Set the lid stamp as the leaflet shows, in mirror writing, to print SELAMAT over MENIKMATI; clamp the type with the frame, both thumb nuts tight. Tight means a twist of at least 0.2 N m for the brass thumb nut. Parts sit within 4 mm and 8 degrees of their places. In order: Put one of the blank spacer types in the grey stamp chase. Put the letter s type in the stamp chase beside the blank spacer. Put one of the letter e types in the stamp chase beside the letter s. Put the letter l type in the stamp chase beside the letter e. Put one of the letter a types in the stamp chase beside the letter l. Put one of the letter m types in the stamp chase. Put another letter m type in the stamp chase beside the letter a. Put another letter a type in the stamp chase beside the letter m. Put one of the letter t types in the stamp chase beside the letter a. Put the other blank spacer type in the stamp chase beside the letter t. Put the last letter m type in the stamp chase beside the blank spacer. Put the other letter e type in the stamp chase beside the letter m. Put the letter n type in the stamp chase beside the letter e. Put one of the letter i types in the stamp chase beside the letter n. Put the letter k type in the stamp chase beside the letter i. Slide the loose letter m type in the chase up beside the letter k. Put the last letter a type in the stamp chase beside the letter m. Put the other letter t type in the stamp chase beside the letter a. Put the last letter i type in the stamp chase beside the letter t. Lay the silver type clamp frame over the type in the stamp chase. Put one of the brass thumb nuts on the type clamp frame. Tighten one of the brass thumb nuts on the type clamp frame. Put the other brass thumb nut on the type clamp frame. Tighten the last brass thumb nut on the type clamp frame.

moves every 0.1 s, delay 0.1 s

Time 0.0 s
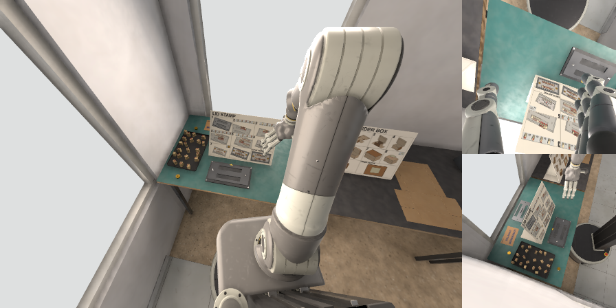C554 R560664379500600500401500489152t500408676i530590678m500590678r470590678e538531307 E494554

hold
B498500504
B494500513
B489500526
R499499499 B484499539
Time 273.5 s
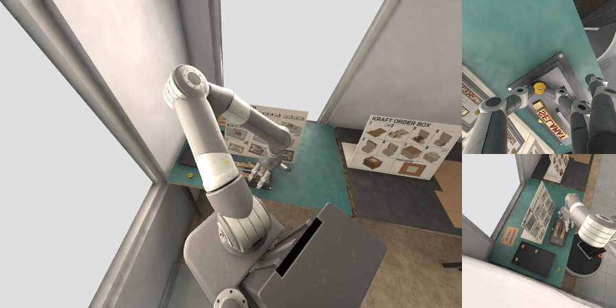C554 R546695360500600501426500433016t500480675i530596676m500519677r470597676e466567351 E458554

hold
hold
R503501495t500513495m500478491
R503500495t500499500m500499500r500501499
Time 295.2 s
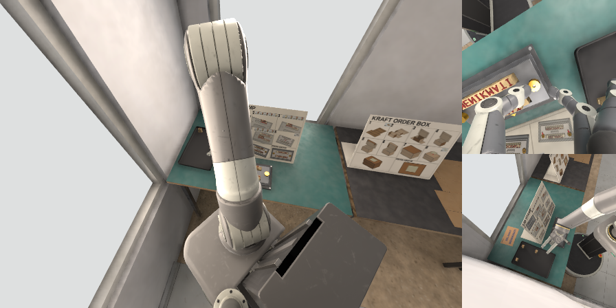C554 R492693370500600500424500565035t500469676i530624657m500528678r470625657e490535327 E458554

R476502502
R482500514
R489500522t500504500
R503500525t500505499
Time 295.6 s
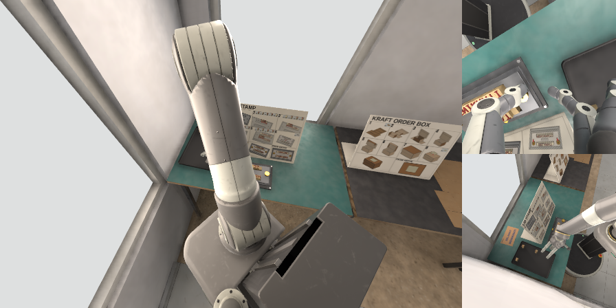C554 R485693373500600499424501566040t500464677i530624657m500528678r470625657e486537328 E458554

R517501526t500506499
R528501517t500502500
R525501497
R517500484t500498501
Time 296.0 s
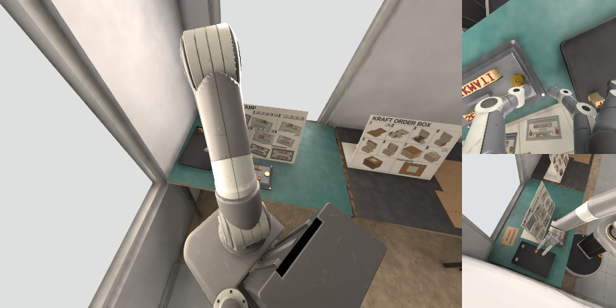C554 R492693378500600500424500565030t500474675i530624657m500528678r470625657e490538330 E458554

R509500478t500496501
R497501476t500494501
R487501477
R488501482t500494502
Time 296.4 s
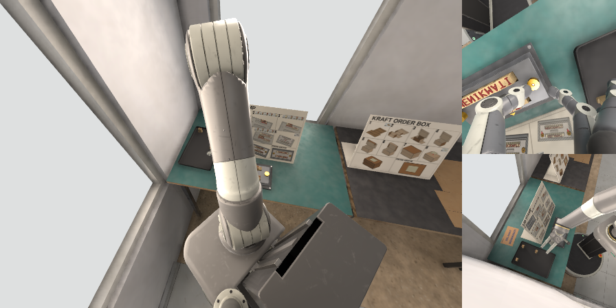C554 R493693369500600500424500565034t500470675i530624657m500528678r470625657e491535326 E458554

R496499491
R501498497t500500501
Rt500502499
R500500499
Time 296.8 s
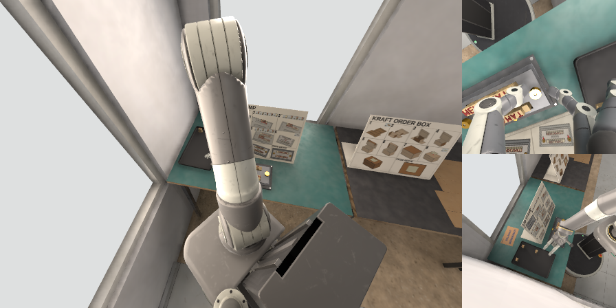C554 R492693367500600500424500565036t500469677i530624657m500528678r470625657e491534325 E458554

hold
R501500500500503500500
R504502502500515500500e492502501
R507503503500528500500e489504503
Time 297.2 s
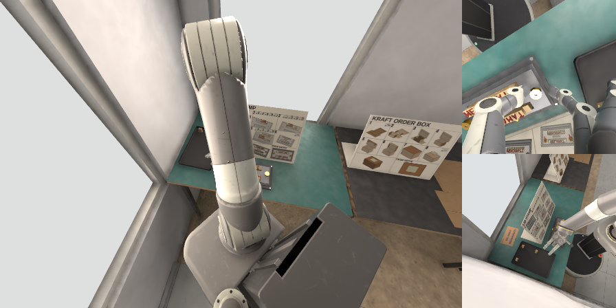C554 R493693367500600500431500572034t500470676i530624657m500528678r470625657e490534325 E458554

R507503504500534500500e491504504
R507503504500533500500
R505503502500520500500
hold
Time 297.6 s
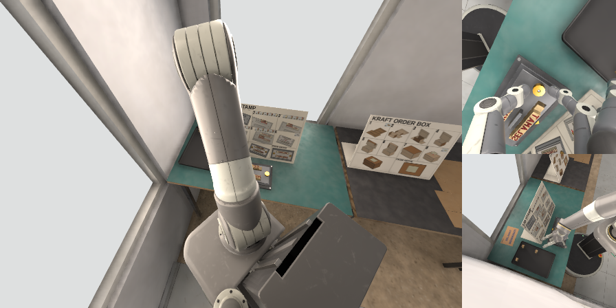C554 R496694368499600500468500595034t500470676i530624657m500528678r470625657e487536327 E458554

hold
hold
hold
R500500500t500504500m500495500
R501500500
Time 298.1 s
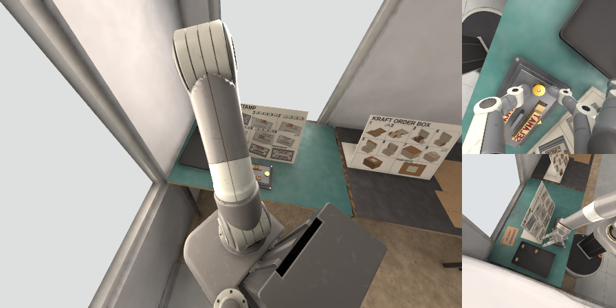C554 R496694369500600500468500595033t500471676i530624657m500527678r470625657e487536327 E458554

Rt500504500
R500501500t500504500m500495500
R500502500500500499500t500504500m500496500
R500503500500502499500t500504500m500495500
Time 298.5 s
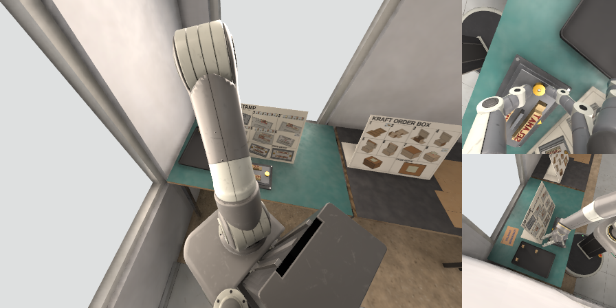C554 R496695369500600500468500595023t500475676i530624657m500522678r470625657e486536327 E458554

R500502500500511500500t500504500m500501500
R500503500500522500500t500505498i500499501m500491497r500499501
R500503500500530500500t500515494i500494505m500475489r500494505
R499502500500534500500t500524489i500493506m500461480r500493506
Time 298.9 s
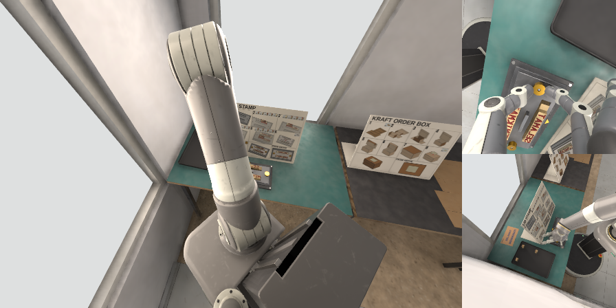C554 R496695369500600500503500600019t500478675i530622660m500520677r470622660e483537327 E458554

R499502500500536500500t500526488i500492506m500458477r500492506
R499502500500536500500i500492506r500492506
R498502500500530500500i500492506r500492506
R497502501501523500500t500526488i500492505r500492505
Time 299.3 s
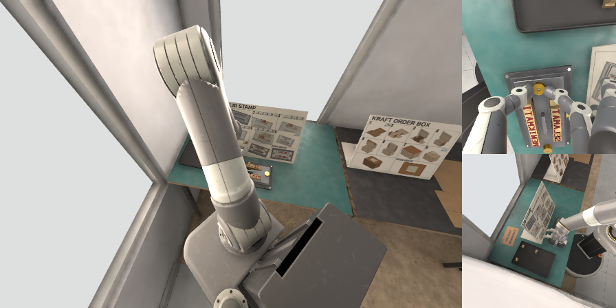C554 R497695368500600499545501589016t500479674i530613666m500518677r470613666e477539327 E458554

R496501502501513500500i500492505m500461478r500492505
Ri500492505r500492505
Ri500492505r500492505
Ri500492505r500492505
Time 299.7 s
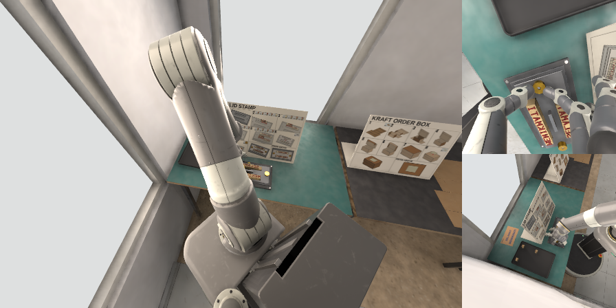C554 R497695368500600500555500584015t500479674i530604672m500518677r470604672e476539326 E458554

Ri500493504r500493503
hold
hold
R495501503500510500500i500499500r500498501
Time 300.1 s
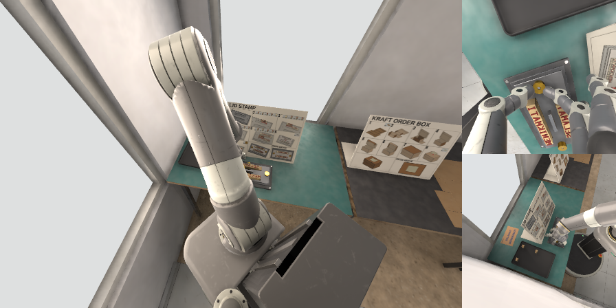C554 R497695368500600500554500584015t500479674i530597676m500518677r470597675e476539326 E458554

R495501503500518500500
R495501504501518500500
R496501504501515501500i500498501
R496501505501510501500
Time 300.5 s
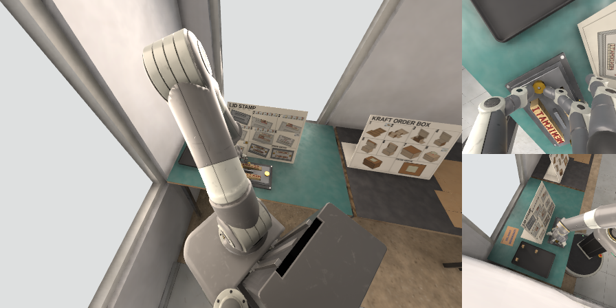C554 R497695368500600499572500569016t500479674i530596676m500518677r470595676e474540326 E458554

R496501505
hold
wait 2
R496500505t500513495m500479491
R495499505t500499500m500499500
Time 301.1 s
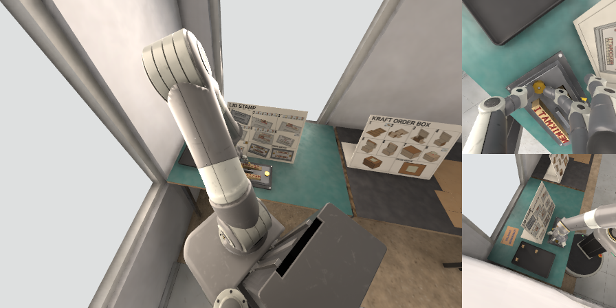C554 R497695368500600500574500567016t500479674i530595677m500518677r470595676e474540326 E458554

R496498505t500499500m500501500
R496497504500499500500t500497500m500502500
R498498502500486500500t500497499m500502499
R499499501500472500500t500495500i500509496m500505499r500508496
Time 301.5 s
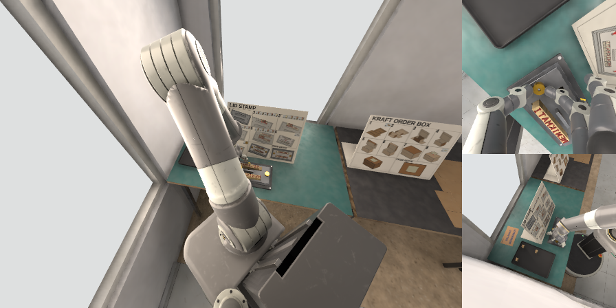C554 R496694368500600500572500570023t500476675i530595677m500522678r470595676e475539325 E458554

R500500500500462500500i500517491m500505500r500517491
R500500500500456500500t500497501i500521487r500520488
R501500500500454500500t500498501i500518488r500516489
R501499500500456500500i500514489r500514490
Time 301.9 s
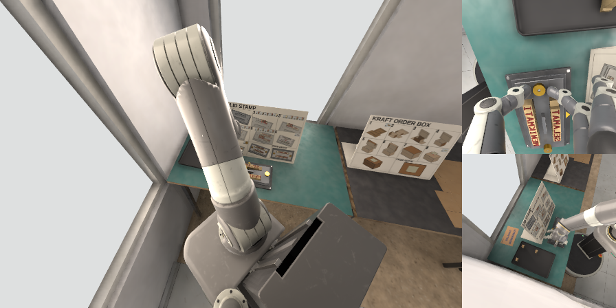C554 R496694368500600500519500598032t500472675i530612667m500527678r470612667e482537326 E458554

R500500500500464500500t500499501r500510492
R500500500500474500500i500505495
R500500500500486500500
Ri500502498
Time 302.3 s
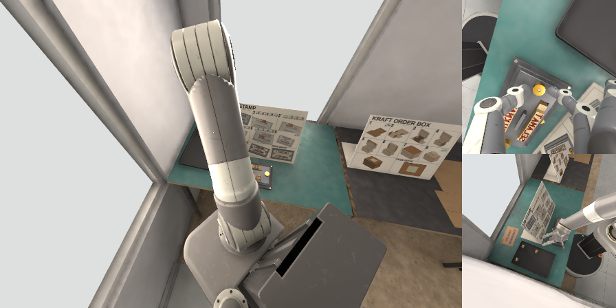C554 R496694369500600500469500595033t500470676i530623658m500527678r470623658e487536326 E458554

Rr500501499
hold
hold
R500501500t500505500m500496500
R500502500
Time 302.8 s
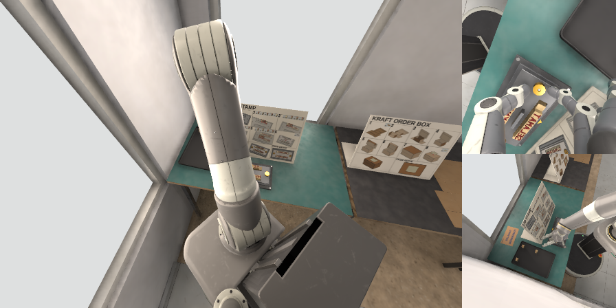C554 R496694368500600500469500595032t500471676i530625657m500527678r470625657e487536327 E458554

R500501500499500500500t500505500
Rt500505500m500496500
R500502500t500505500m500496500
R500503500500502500500t500505500
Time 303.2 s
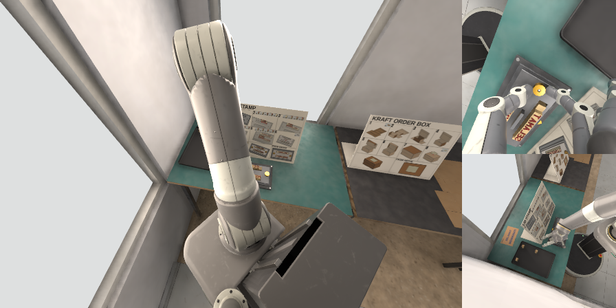C554 R496695368500600499469501595023t500477676i530625657m500523678r470625657e487536327 E458554

R500503500500511500500t500505498i500499501m500492497r500499501
R500503500501522500500t500515494i500495505m500476490r500494505e490503501
R499503500501530500500t500525488i500493506m500462480r500493506
R499503500500534500500t500527487i500493506m500459478r500492506
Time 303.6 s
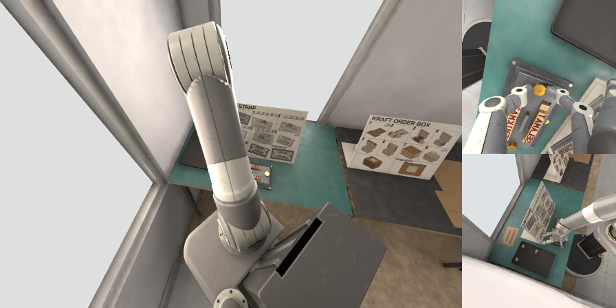C554 R496695368500600499497501600018t500479675i530621660m500521677r470620661e483537327 E458554

R498502501500536501500t500527487i500492506r500492506
R497502501501536500500t500526488i500492506r500492506
R498502501501530500500i500492506r500492505
R499502501500522500500i500492505r500492505
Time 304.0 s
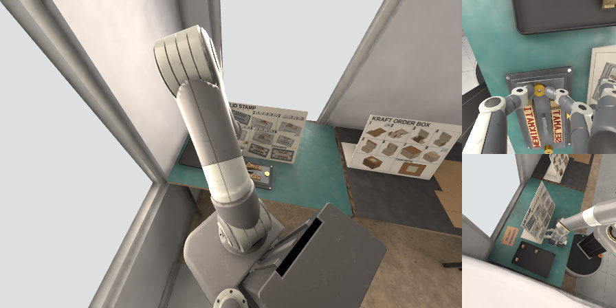C554 R496695369500600500546501589017t500479675i530612667m500520677r470611667e478539327 E458554

R500502501500513500500i500492505r500492505
Ri500493504r500492505
Ri500492504r500492505
Rr500492504
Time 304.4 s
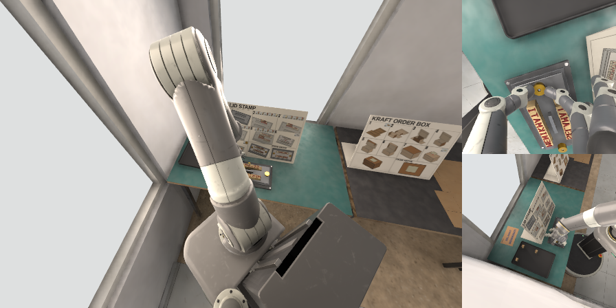C554 R496695368499600499554501584018t500479675i530603673m500520677r470601673e477539327 E458554

Ri500494503
Ri500494503
Rr500498501
hold
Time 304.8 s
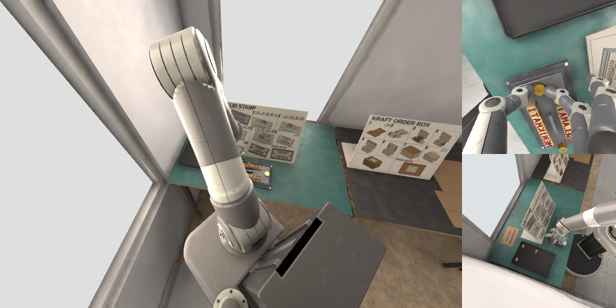C554 R496695368499600499555501584018t500479675i530596676m500520677r470596676e477539327 E458554

R498502502501503500500
R498502502501510500500
R498502502500517500500
R497502503500517500500
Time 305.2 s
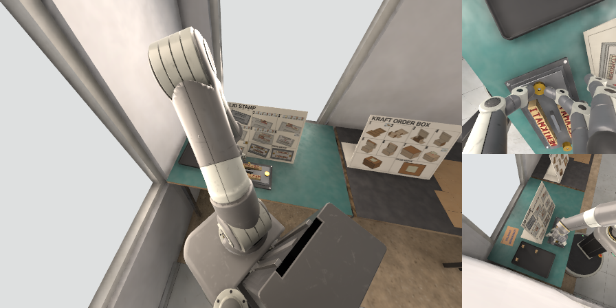C554 R496695368499600499565501576016t500480674i530595677m500519676r470595676e475539327 E458554

R497502504501514500500
R497501504501509500500
hold
hold
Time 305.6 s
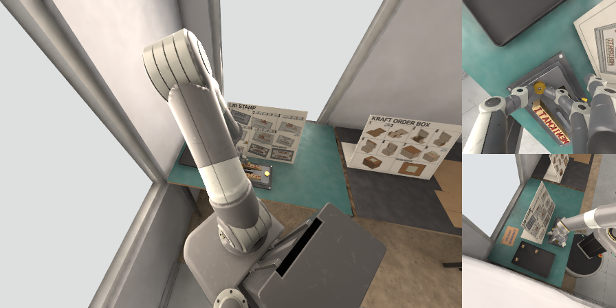C554 R496695368499600500574501567016t500480674i530595677m500519676r470595676e474540326 E458554

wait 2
R497502505t500513495m500479492
Rt500499500m500499500
Rt500498500m500501500
Rt500498500m500502500
R498501503t500497500m500503500
R499499502m500503500
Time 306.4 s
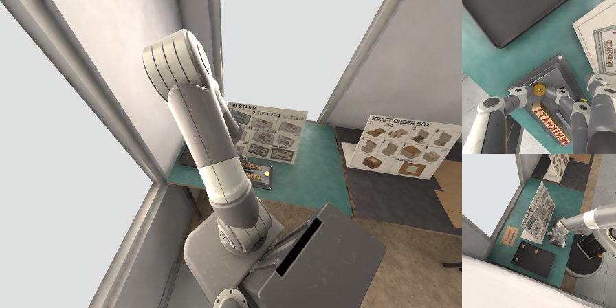C554 R496695368499600500575501566023t500476675i530595677m500522677r470595676e474540326 E458554

R500495501t500497500
R500489500t500499500
R500481499t500498500i500515492m500502500r500514492
R500474500t500497501i500519489m500502501r500519489
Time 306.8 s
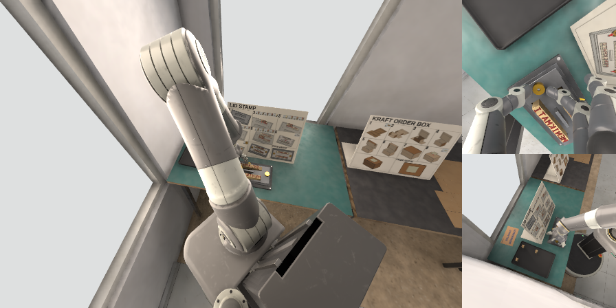C554 R496692368499600500575500566027t500474675i530595676m500524677r470595676e474537321 E458554

R500469500i500519489m500502501r500520488
R500467500i500516489m500502501r500517488
R500469500i500512491r500512491
R500472500t500499500
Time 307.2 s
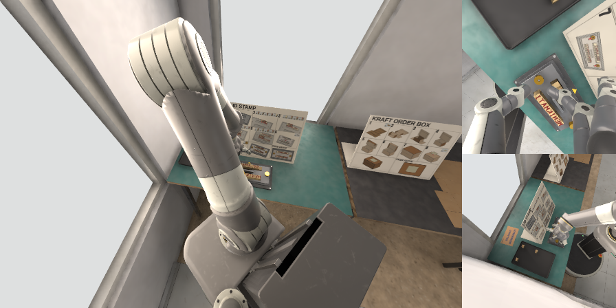C554 R496678369499600501575500566032t500472676i530619662m500527678r470619662e478530309 E458554

R500479500i500504496r500504497
R500486500
R500494500i500502498
R500498500
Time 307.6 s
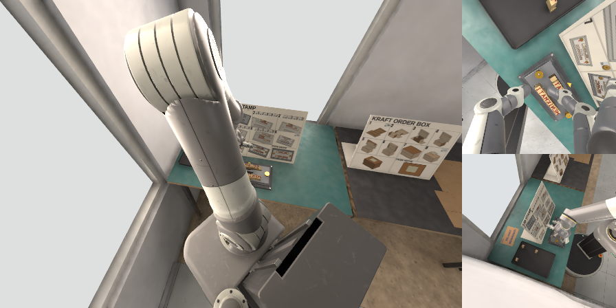C554 R496669368499600500575500566033t500471676i530624658m500527678r470623658e482527303 E458554

R500500500r500502498
hold
hold
hold
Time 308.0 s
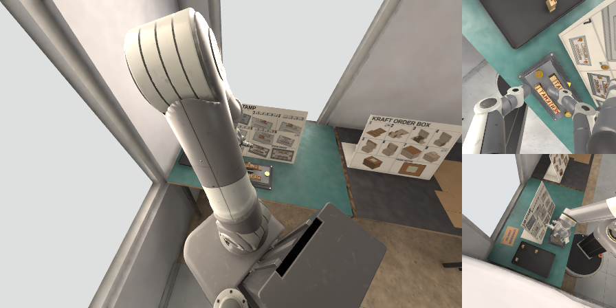C554 R496669368499600500575500566033t500471676i530625657m500527678r470623659e481527303 E458554

hold
hold
hold
hold
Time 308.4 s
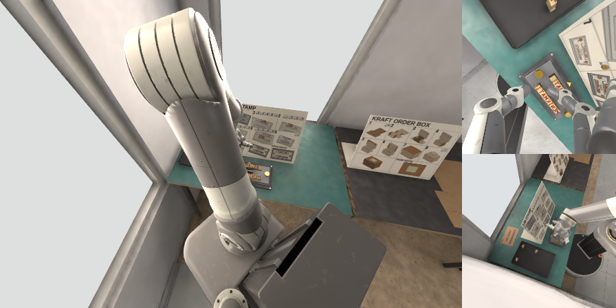C554 R496669368499600500575500566033t500471676i530625657m500527678r470623659e481527303 E458554

done
